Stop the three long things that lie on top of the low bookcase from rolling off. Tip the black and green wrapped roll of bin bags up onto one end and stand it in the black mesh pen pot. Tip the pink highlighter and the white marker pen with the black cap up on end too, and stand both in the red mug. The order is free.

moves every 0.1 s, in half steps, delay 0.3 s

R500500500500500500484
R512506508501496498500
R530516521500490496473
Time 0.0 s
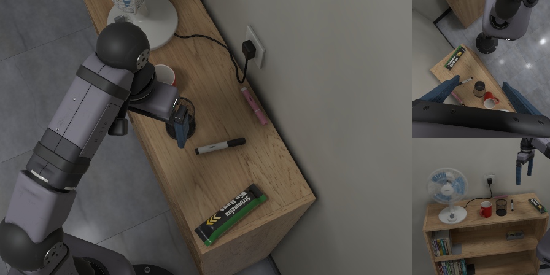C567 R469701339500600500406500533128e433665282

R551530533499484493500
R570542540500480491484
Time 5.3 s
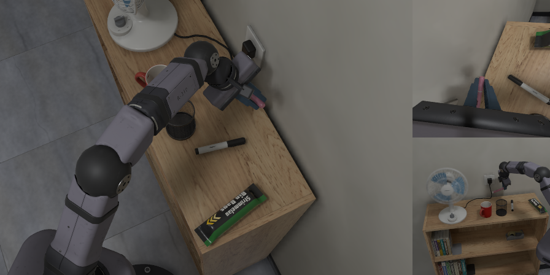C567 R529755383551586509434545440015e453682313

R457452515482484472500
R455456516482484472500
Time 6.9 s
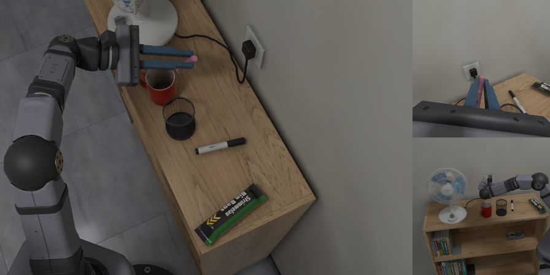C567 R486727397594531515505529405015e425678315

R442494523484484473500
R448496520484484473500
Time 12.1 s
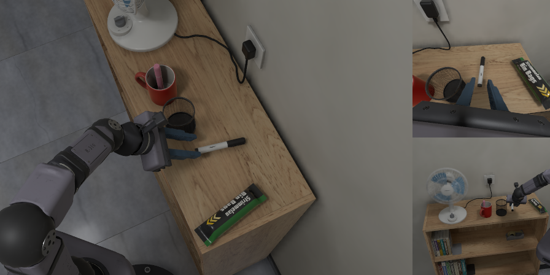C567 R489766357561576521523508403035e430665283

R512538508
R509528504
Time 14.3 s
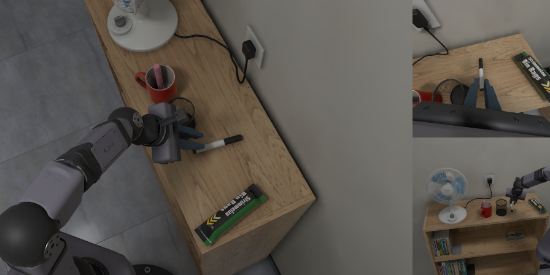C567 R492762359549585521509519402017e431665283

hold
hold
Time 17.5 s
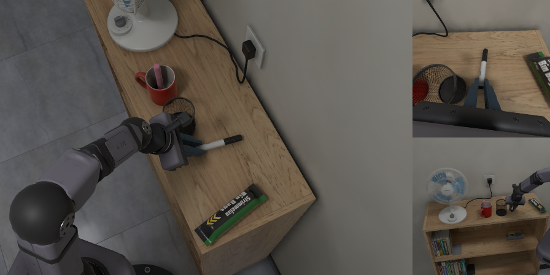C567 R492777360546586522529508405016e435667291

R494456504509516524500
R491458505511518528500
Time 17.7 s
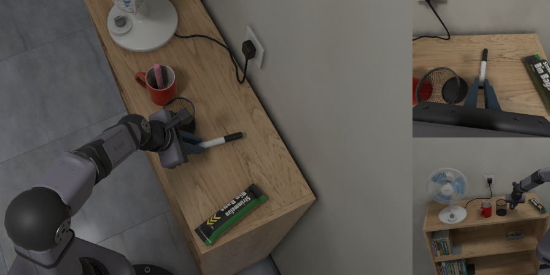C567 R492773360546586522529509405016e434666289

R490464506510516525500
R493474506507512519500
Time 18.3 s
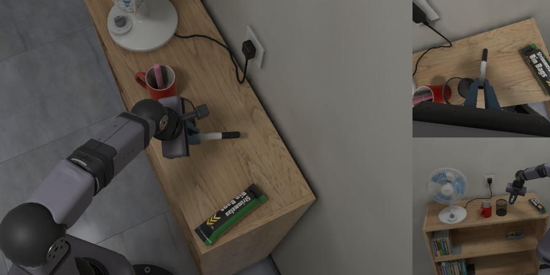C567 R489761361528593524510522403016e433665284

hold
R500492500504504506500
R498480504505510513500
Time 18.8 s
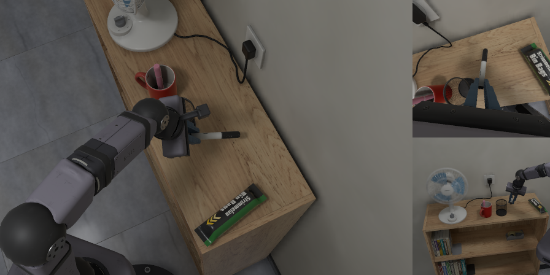C567 R489760361527593524509523403016e434665284

R488456516512520530500
R485454517511520532500
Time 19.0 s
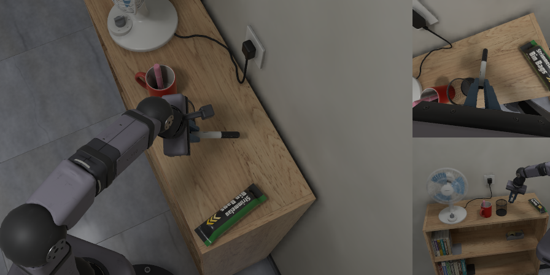C567 R489757362520595526501526403016e434665284

R483456521511520532500
R484458524512520530500
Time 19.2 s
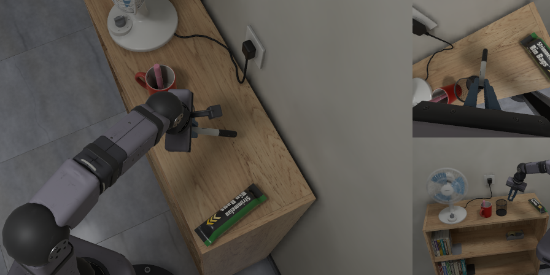C567 R487752364511595529490530405016e435666284

R483458527512520530500
R480458528511520532500
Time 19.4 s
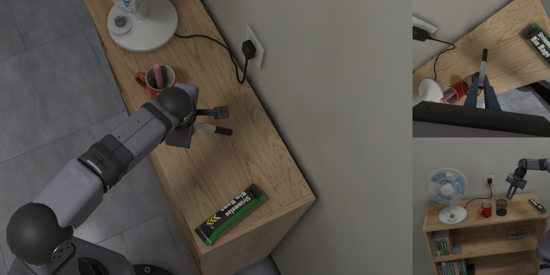C567 R486748365504595532482532407016e436666284

R479460530511520532500
R478462532514520531500
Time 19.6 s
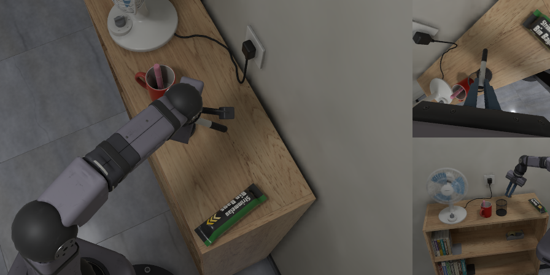C567 R484743368496593536471533410016e438666285

R478464532514520531500
R477464534511520532500
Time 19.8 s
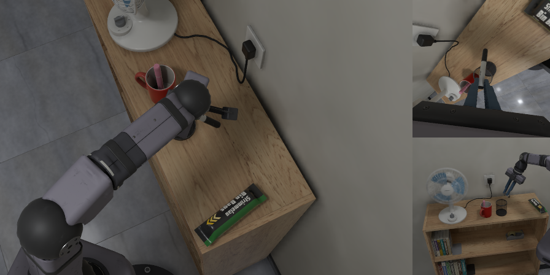C567 R482739371488591540460533414016e439667286

R480468537511520532500
R478470541512520530500
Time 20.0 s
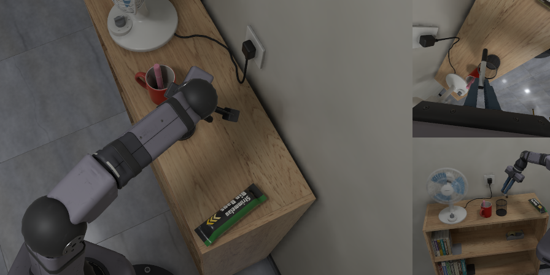C567 R479734375481587546450532419016e441667287

R478470542512520530500
R478472542512520530500
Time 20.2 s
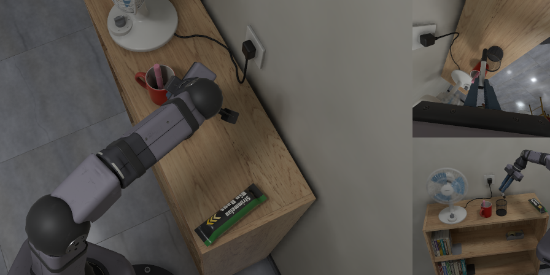C567 R477731379474582551440528425016e442667288

R479476545514520531500
R477482544514520531500
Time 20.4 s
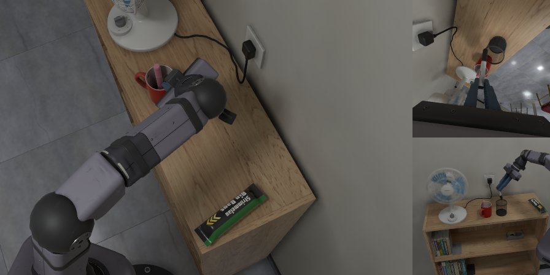C567 R475727383469576557432524431016e443668288

R478488542511520532500
R480492537512520530500
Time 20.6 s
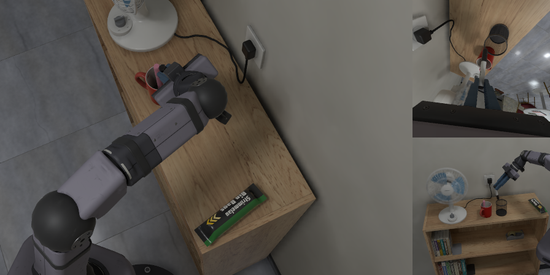C567 R472724388465570562424518437016e443668289

R487500527510516525500
R495506515508512520500
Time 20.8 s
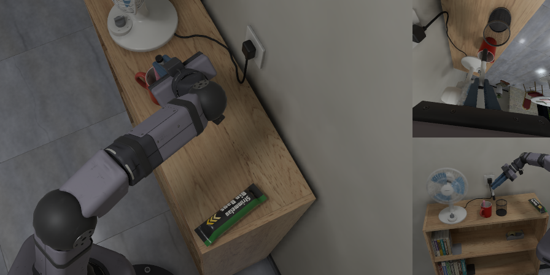C567 R470723393462563568418512444016e444668290

R499506506504508511500
hold
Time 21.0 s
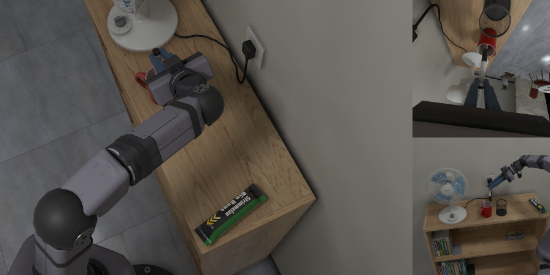C567 R468722397461555574413504451016e444668290

R500498500500500500500
R500500500
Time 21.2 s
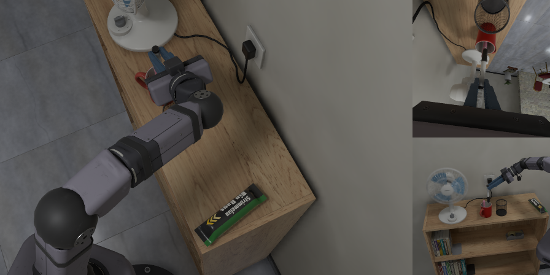C567 R467723398460551576411500454016e444668290

R500506500
R500528500502500501500
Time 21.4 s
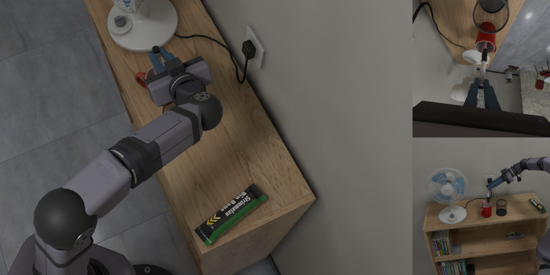C567 R467723398461551577411500455016e444668290

R498554499504500502500
R500576500
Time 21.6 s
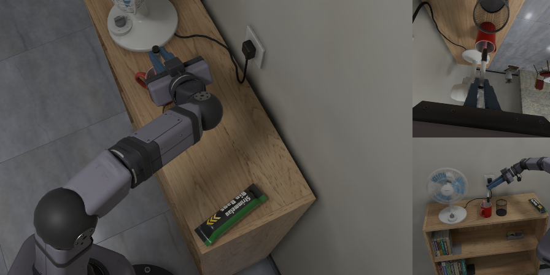C567 R467723398461551577411500455016e444668290

R499588502
R499580502
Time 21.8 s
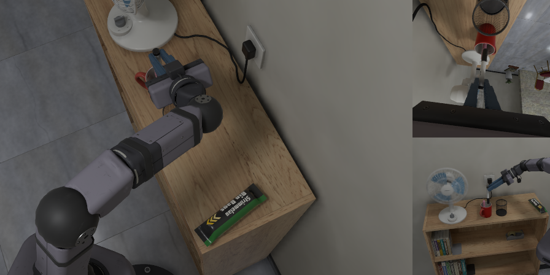C567 R467727398461550577411500455016e444669291

R499564502
R500542500
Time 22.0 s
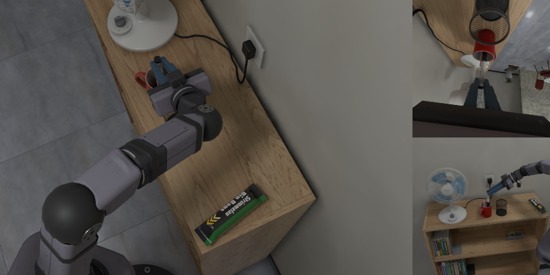C567 R467738398460549578411500454016e448670294

R501526498
R503512499
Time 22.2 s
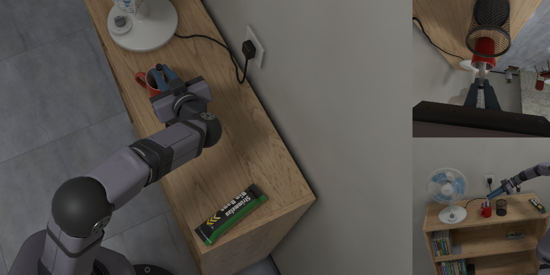C567 R467744398460549578411500455016e449671295

R501506498500500500521
R500502500
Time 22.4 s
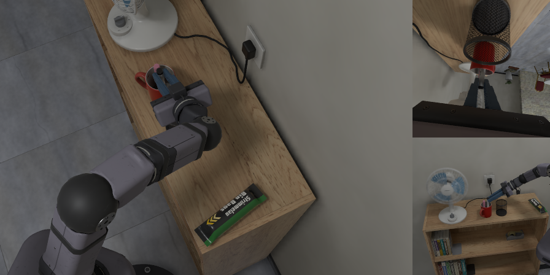C567 R467748398460549578411500454016e450672297

hold
hold
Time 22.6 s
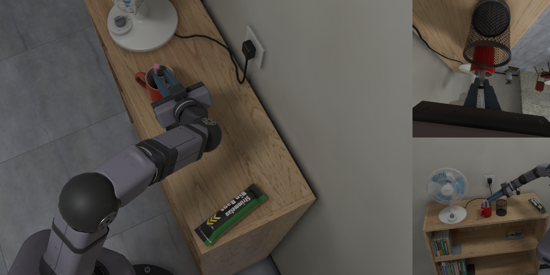C567 R467749398460549578411500455018e451673297

hold
hold
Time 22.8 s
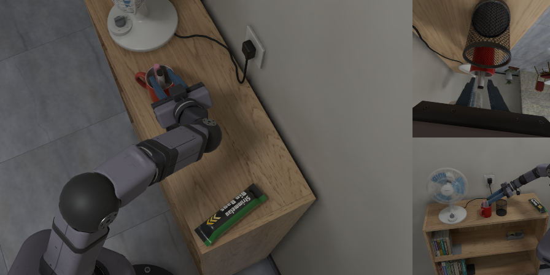C567 R467749398460549578411500455037e451673297

hold
hold
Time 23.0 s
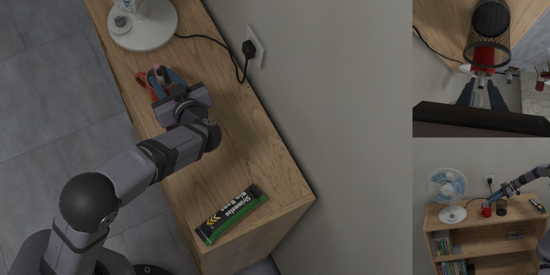C567 R467749398460549578411500455037e451673297

hold
R506484487
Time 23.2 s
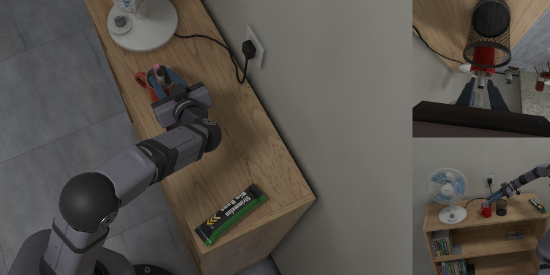C567 R467749398460549578411500455037e451673297

R513466473
R518448462
R521442455500502500513
R527452444495508502500
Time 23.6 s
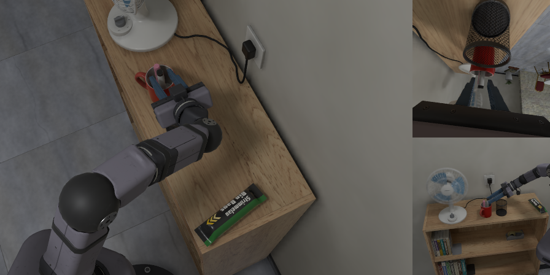C567 R468748397460549578411500455037e451672296

R526470435489516504526
R530488428484524506500
